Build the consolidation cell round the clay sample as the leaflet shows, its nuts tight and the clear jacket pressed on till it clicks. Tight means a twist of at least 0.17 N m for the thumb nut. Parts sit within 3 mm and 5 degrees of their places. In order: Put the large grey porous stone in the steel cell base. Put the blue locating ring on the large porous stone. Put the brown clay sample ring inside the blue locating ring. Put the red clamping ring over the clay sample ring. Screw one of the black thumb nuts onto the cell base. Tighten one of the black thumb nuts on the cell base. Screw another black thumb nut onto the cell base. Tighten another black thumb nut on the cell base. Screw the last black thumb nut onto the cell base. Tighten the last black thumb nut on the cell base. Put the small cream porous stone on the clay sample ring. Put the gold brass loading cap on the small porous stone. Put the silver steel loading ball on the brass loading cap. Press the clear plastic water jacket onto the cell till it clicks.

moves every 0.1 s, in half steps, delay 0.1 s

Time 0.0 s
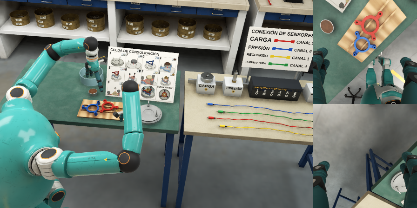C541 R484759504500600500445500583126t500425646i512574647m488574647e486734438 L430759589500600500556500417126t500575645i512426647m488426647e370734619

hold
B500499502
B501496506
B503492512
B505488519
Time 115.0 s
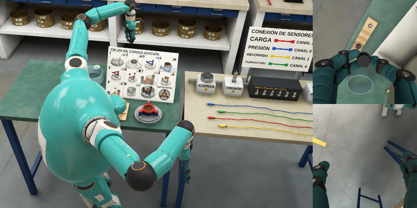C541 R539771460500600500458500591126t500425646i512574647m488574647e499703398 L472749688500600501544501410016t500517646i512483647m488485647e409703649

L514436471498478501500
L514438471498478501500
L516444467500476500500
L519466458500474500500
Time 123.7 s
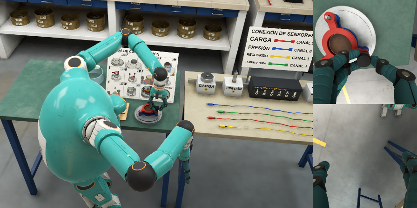C541 R538771460500600500458500591126t500425646i512574647m488574647e499703398 L515790575497600502594503467016t500517646i512483647m488485646e469711627

L499502498500590500500
L497502499500590500500
L497502499499590498500
L499502498499590498500
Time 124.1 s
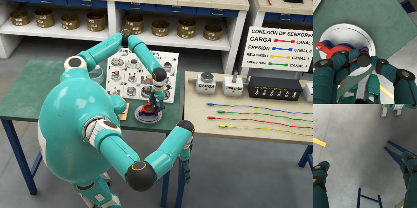C541 R538771460500600500458500591126t500425646i512574647m488574647e499703398 L515790575499600504553504415016t500517646i512483647m488485646e469713628

L499502498500590500500
L499502498500590500500
L497502499500590500500
L497502499500592500500
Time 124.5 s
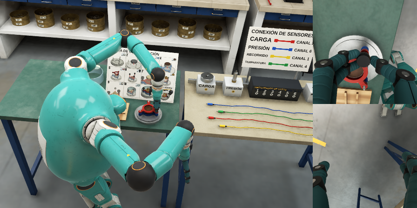C541 R538771460500600500458500591126t500425646i512574647m488574647e499703398 L514790575502600503488503401016t500517645i512483647m488485647e468714629

L499502498500592500500
L500502500498590501500
L500502500498590501500
L500502500500590500500
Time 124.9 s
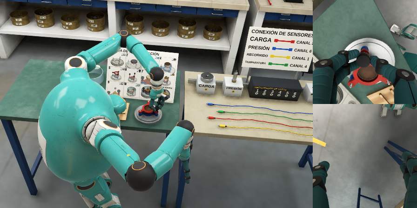C541 R538771460500600500458500591126t500425646i512574647m488574647e499703398 L514790575503600501428503431016t500517645i512483647m488485647e466716631

L500502500500590500500
L500502500500590500500
L500502500500590500500
L499502498500590500500
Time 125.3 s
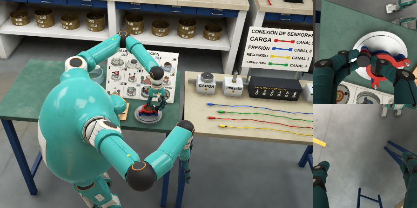C541 R539771460500600500458500591126t500425646i512574647m488574647e499703398 L514790576503600499400503491016t500517645i512483647m488485647e465718632

L499502498500590500500
L499502498500574500500
L499502498498538501500
hold
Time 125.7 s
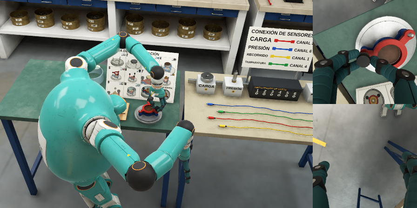C541 R539771460500600500458500591126t500425646i512574647m488574647e499703398 L514790576503600498414504552016t500517645i512483647m488484647e465719633

hold
L498500494504500502500t500494498i500507498
L500498493506492505500t500498499i500503499m500502499
L497500492503456505500t500501500i500499500m500499500
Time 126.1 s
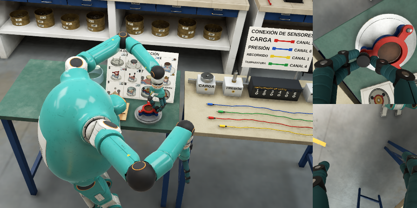C541 R539771460500600500458500591126t500425646i512574647m488574647e499703398 L515790576502600498417503556016t500517646i512483647m488485647e465719632

L497500492501416502500t500502500i500498500m500498500
L498500494500398500500t500502500i500496500m500497500e502490496
L498500497500394500500t500504500i500495500m500496500
L499500498500394500500t500508500i500492500m500492500
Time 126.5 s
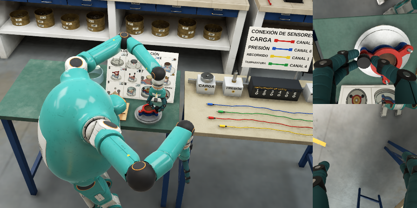C541 R538771460500600500458500591126t500425646i512574647m488574647e499703397 L514790575500600500400500508021t500519646i512481647m488481647e467718631

L499500498500394500500i500494500m500492499
L501500497500394500500m500494499
L502500499500396500500m500498500e502490496
L503500498500396500500m500501500
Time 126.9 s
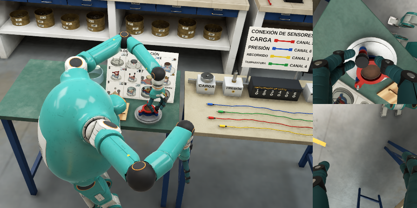C541 R539771460500600500458500591126t500425646i512574647m488574647e499703397 L514790574500600500425500434036t500527646i512474647m488473646e467718630

L503500501500396500500
L503502501500394500500
L503500501500394500500
L502500499500396500500e502490496
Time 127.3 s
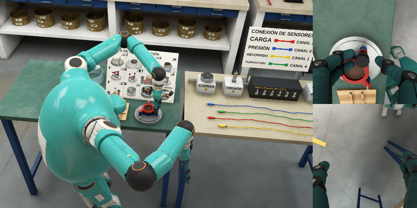C541 R539771460500600500458500591126t500425646i512574647m488574647e499703397 L515790574500600500494500400036t500527646i512474647m488474646e467716630

L503500501500396500500
L503500501500396500500
L503500501500394500500
L501500502500394500500
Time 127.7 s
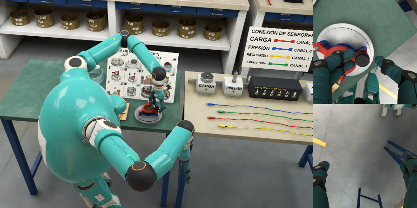C541 R539771460500600500458500591126t500425646i512574647m488574647e499703397 L515790574500600500567500425036t500527646i512474647m488474646e468715629

L501500502500396500500e501488497
L499500503500396500500
L499498503500396500500
L499500503500396500500
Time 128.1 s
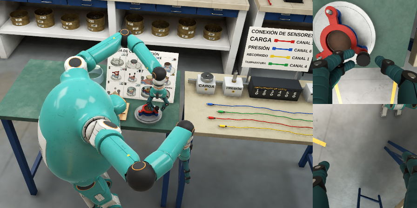C541 R539771460500600500458500591126t500425646i512574647m488574647e499703398 L516790575500600500600500495036t500527646i512474647m488474646e467713629

L499500503500394500500
L498500501500394500500
L498500501500396500500e499486496
L498500501500396500500
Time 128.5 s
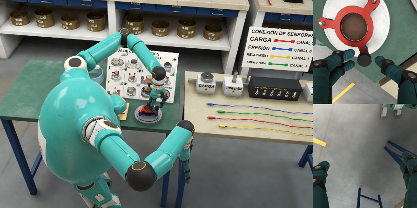C541 R539771460500600500458500591126t500425646i512574647m488574647e499703398 L515790575500600500574500568036t500527646i512474647m488474646e467712629

L498500501500396500500
L498502501498396501500
L498500501498402501500
L498498501500438500500
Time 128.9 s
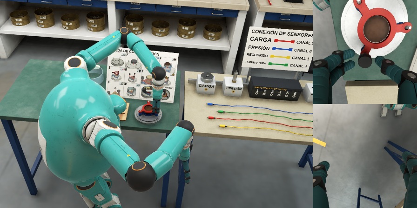C541 R539771460500600500458500591126t500425646i512574647m488574647e499703398 L515790575500600500504500600036t500527646i512474647m488474646e467710629

L499500498500478500500
hold
L500500500
Lt500495500i500504500m500504500
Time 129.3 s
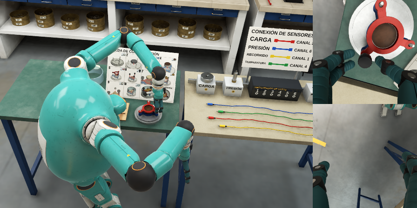C541 R539771460500600500458500591126t500425646i512574647m488574647e499703397 L515790575500600500477500597036t500527646i512474647m488474646e467709628

L501498502t500494500i500505500m500505500
L502498503i500505500
Lt500494500i500505500m500505500
L501500502t500494500i500505500m500505500
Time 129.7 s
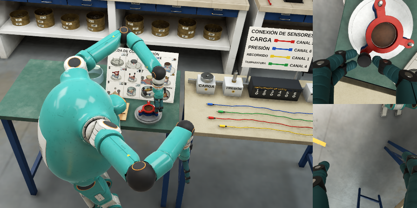C541 R539771460500600500458500591126t500425646i512574647m488574647e499703397 L515790576500600500477500597026t500522646i512478647m488478646e467709629

Lt500494500i500505500m500505500
Lt500499499i500505500m500505500
Lt500500499i500501500m500505500
Lt500498499m500501500
Lt500493498i500503499m500501499
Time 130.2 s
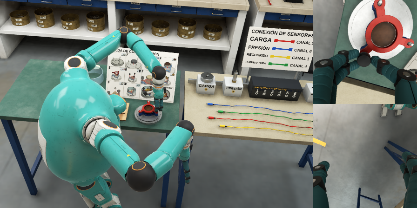C541 R539771460500600500458500591126t500425646i512574647m488574647e499703397 L515790576500600500477501597019t500519646i512482647m488484647e467709629

Lt500490497i500506498m500503498
L500500500500506500500t500492498i500505499
L500500500500536500500i500505498
L502502499500570500500m500503499
L502502499500584500500
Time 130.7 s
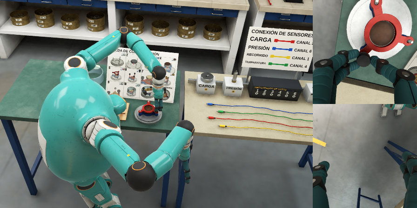C541 R539771460500600500458500591126t500425646i512574647m488574647e499703398 L515790576500600500488500599017t500517646i512482647m488484646e467709629

L502502499500586500500
L502504499500588500500i500506498m500504499
L502502499500588500500t500492497
L500502500500588500500i500507498m500505499
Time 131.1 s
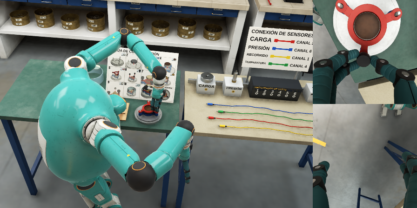C541 R539771460500600500458500591126t500425646i512574647m488574647e499703397 L516790576500600499550501586017t500517646i512482647m488484646e467712629

L500502500500588500500
L500502500500586500500
L500502500502586499500m500505498
L500502500502588499500
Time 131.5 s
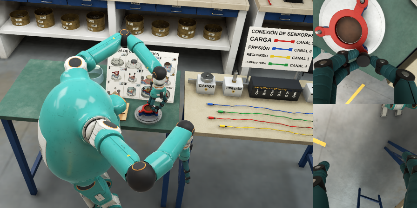C541 R539771460500600500458500591126t500425646i512574647m488574647e499703397 L516790575500600499593501538016t500516645i512482647m488484646e467714630

L500502500500588500500
L500500500500586500500
L500502500500586500500
L500502500500588500500
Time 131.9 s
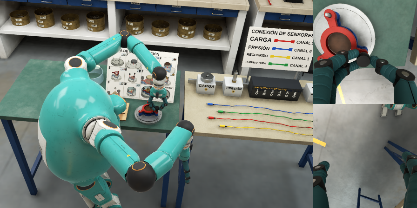C541 R538771460500600500458500591126t500425646i512574647m488574647e499703397 L516790575500600500596500473016t500516645i512482647m488484646e467716630

L500500500500588500500
L500500500500588500500
L501502502500588500500
L501502502500586500500
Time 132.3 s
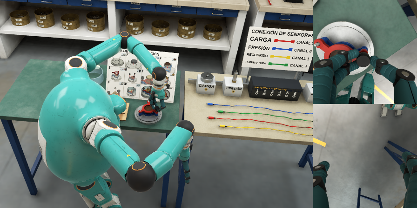C541 R538771460500600500458500591126t500425646i512574647m488574647e499703397 L515790575499600500559500420016t500516645i512482647m488484646e467717630

L501502502500586500500
L501500502499588498500
L501500502499588498500
L501502502500588500500
